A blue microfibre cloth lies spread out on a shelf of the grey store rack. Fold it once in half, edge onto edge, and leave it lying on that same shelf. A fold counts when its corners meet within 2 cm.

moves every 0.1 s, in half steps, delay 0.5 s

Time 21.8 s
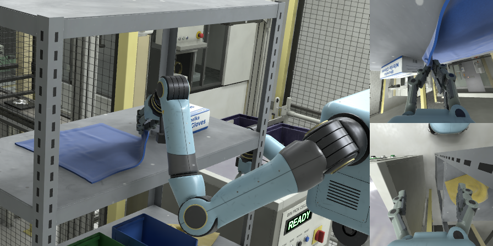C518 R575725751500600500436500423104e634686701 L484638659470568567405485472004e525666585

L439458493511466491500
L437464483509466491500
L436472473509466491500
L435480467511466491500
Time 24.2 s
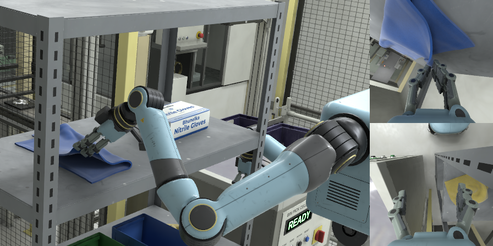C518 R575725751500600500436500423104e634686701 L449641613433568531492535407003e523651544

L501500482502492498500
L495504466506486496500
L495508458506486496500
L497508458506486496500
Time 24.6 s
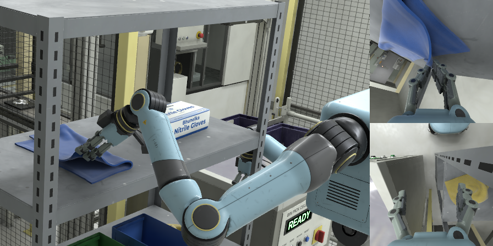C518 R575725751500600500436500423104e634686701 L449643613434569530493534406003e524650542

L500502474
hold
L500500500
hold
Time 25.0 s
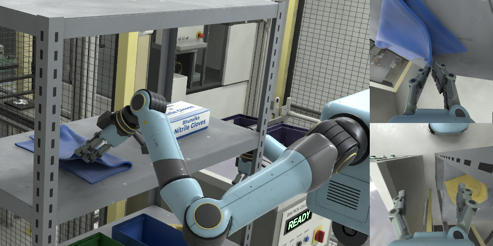C518 R575725751500600500436500423104e634686701 L449643609433569528498536407003e525647538

hold
hold
L487476535502498504500
L469452574503498510500
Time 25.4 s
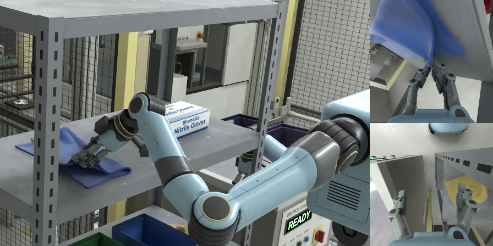C518 R575725751500600500436500423104e634686701 L449644604433569526504538408003e526641531

L458436609503498512500
L455430622505498516500
L459428619505500516500
L464430605505500516500
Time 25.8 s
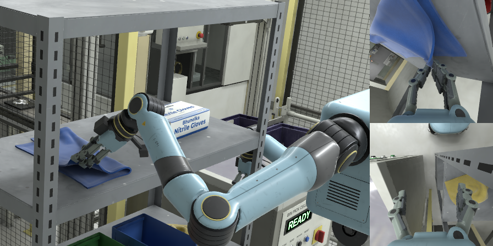C518 R575725751500600500436500423104e634686701 L448644604433569526504538408003e526641531

L472444580503498514500
L483464547503498510500
L513496461500500500500
L541524373497500492500
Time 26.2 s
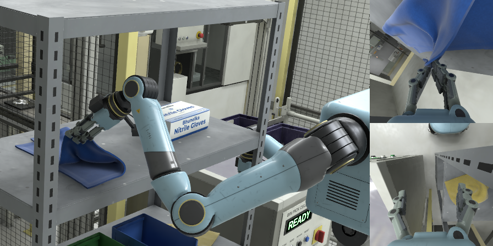C518 R575725751501600500436500423104e634686701 L440633623428564528502541409003e518655568

L549532348497500488500
L543526376497502488500
L535520409497500490500
L530518422497500492500
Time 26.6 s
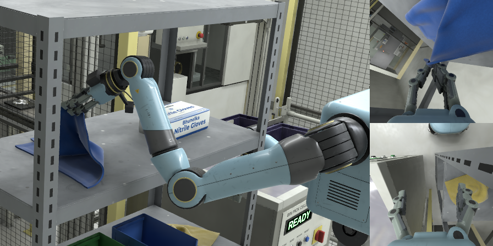C518 R575725751500600500436500423104e634686701 L434622640423557529499543410003e517651593

R500502504 L527516432497500492500
L519508456
hold
R500500502 L500498500
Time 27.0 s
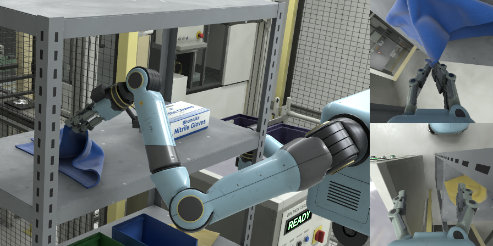C518 R575724750500600500436500423104e634686701 L442627614426562528501542409003e517651559

L498498504500500498500
hold
R502498498
hold
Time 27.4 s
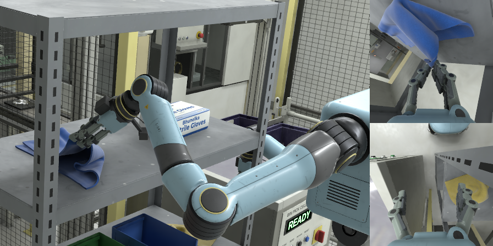C518 R575725751500600500436500423104e634686701 L447630602429565526503540408003e524636531

hold
L502500500
hold
L502498498
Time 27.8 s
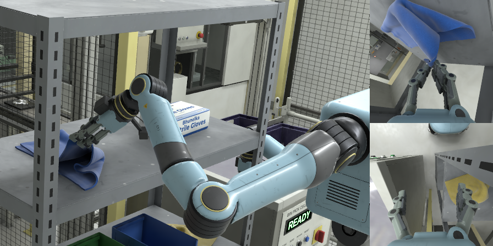C518 R575725752500600500436500423104e634686701 L447630602430566527503540408003e524636531

hold
hold
L505488534502502506500
L507476570505504510500
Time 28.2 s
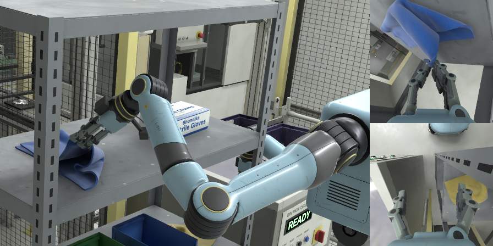C518 R575725751500600500436500423104e634686701 L447630602430566527503540408003e525635530

L507470594505504514500
L508468602505504516500
L510468602507506516500
L511466599507506516500
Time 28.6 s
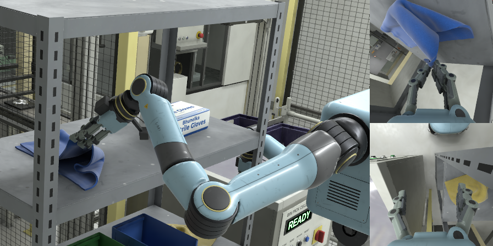C518 R575725751500600500436500423104e634686701 L447630601430566527503540408003e525635530

L509466598507506516500
L509466600507506516500
L509466600507506516500
L509466600507506516500
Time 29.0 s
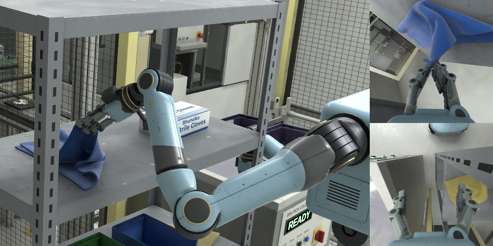C518 R575725751500600500436500423104e634686701 L448625618425559532496543410003e519651555

L509466598507506516500
L511466595507506516500
L511470587505506512500
L508474576
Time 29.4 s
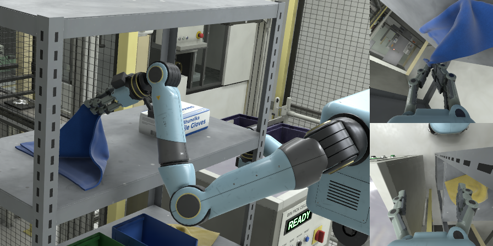C518 R575725751500600500436500423104e634686701 L450618638421549538487547413003e519658584

L505484546
L503492516
hold
L500498496502500502500
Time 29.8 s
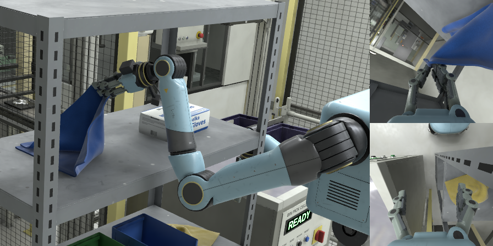C518 R575725751500600500436500423104e634686701 L452610661418538544478549416003e527658612

hold
hold
hold
hold
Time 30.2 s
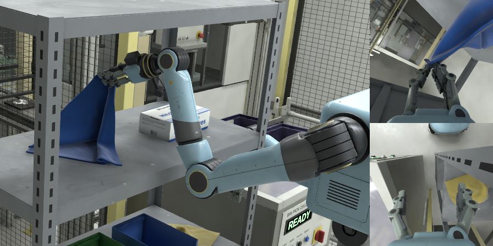C518 R575725751500600500436500423104e634686701 L453607670418537544477549416003e529656619

hold
hold
hold
hold
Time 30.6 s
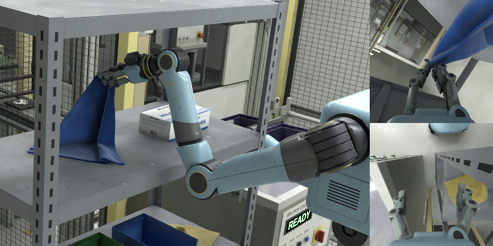C518 R575725751500600500436500423104e634686701 L453607670418536545476550417003e529656619

hold
hold
hold
hold
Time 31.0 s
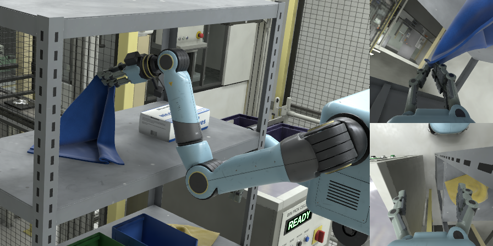C518 R575725751500600500436500423104e634686701 L453607670418536545476550417003e529656619

hold
hold
hold
hold
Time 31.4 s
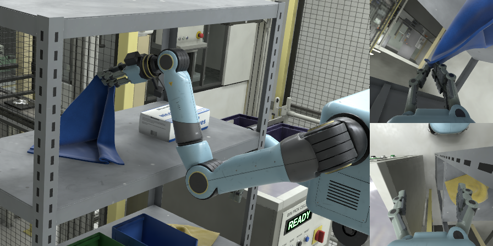C518 R575725751500600500436500423104e634686701 L453607670418536545476550417003e529656619

hold
hold
hold
hold
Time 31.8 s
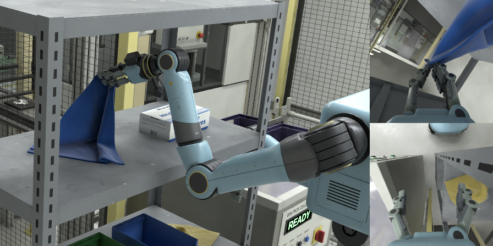C518 R575725751500600500436500423104e634686701 L453607670418536545476550416003e529656619

L531522492497488492500
L563546483495476486500
L581562482495468482500
L583570484493466481500
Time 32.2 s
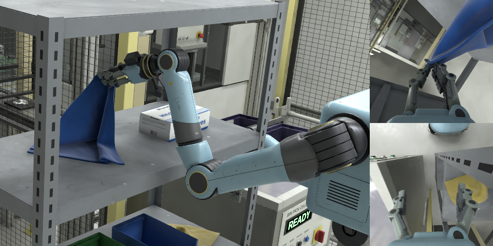C518 R575725751500600500436500423104e634686701 L453607670418536545476550417003e529656619

L581580482492466479500
L573582481493468481500
L547554486495478486500
L520520495
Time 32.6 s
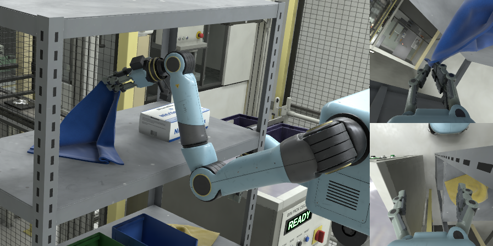C518 R575725751501600500436500423104e634686701 L459612668417540538485549414003e534659623

hold
hold
hold
L502500500
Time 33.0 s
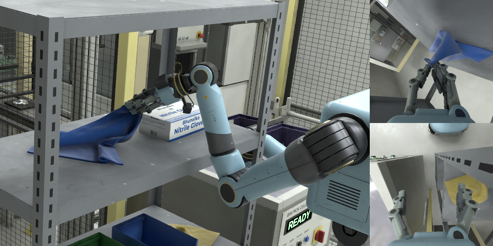C518 R575725751500600500436500423104e634686701 L475628664416552517511546412003e555667634

L502500502
hold
hold
L500500500
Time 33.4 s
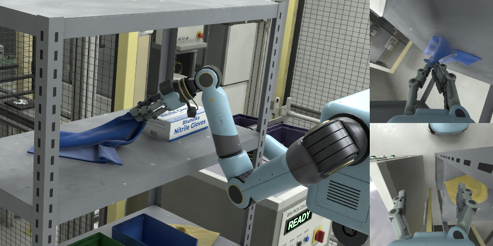C518 R575725751500600500436500423104e634686701 L477630663417555513516544412003e558668636

hold
hold
hold
hold
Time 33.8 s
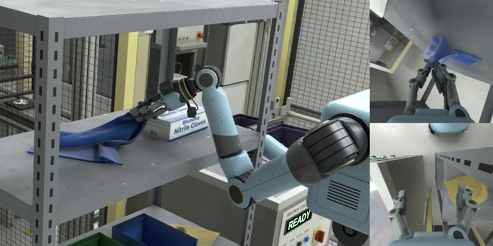C518 R575725751500600500436500423104e634686701 L477630664417555513516544412003e559668636

hold
hold
hold
hold
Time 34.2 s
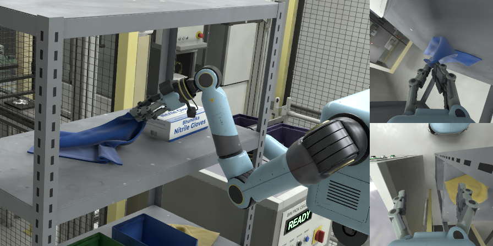C518 R575725751500600500436500423104e634686701 L477631664417555513516544412003e559668636

hold
hold
hold
hold
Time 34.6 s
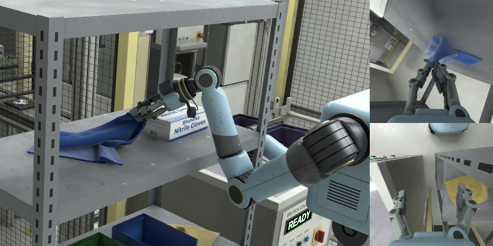C518 R575725751500600500436500423104e634686701 L477631664417555513516544412003e559668636

L476490530500500496500
L450480562499500492500
L436478577499500490500
L436484577499500492500
L439492575499500492500
L447498568499502492500
L467500543
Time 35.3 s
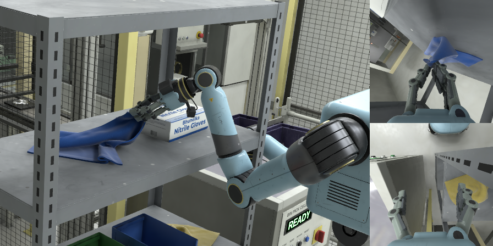C518 R575725751500600500436500423104e634686701 L474629668418556512517544412003e554662638

hold
L500498502
L502498498502500500500
L502498500
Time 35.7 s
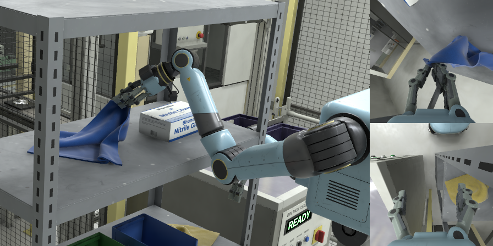C518 R575725751500600500436500423104e634686701 L460627684422562511521541411003e543648641

hold
hold
hold
L521526484500498496500
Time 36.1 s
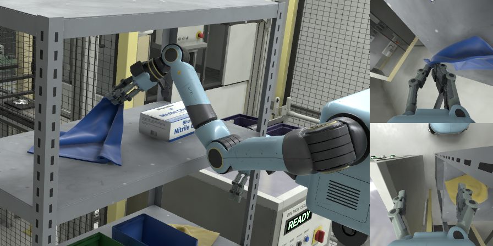C518 R575725751500600500436500423104e634686701 L457627688423563512520541411003e542646641

L542550467499498492500
L554540442497490492500
L558514419498480494500
L557498403498468496500
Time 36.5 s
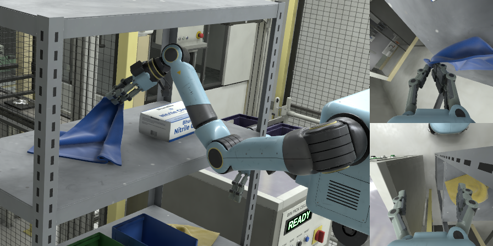C518 R575725751500600500436500423104e634686701 L457627688423563512520542411003e542646641

L552496394498462500500
L540502389498460504500
L528512388499458508500
L516522389496458506500
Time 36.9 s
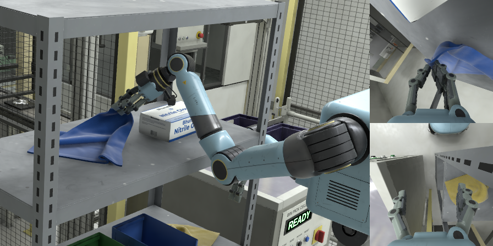C518 R575725751500600500436500423104e634686701 L464634682425565510523541412003e547655639

L506528397496460504500
L501520434498474502500
L500506474
L502498496
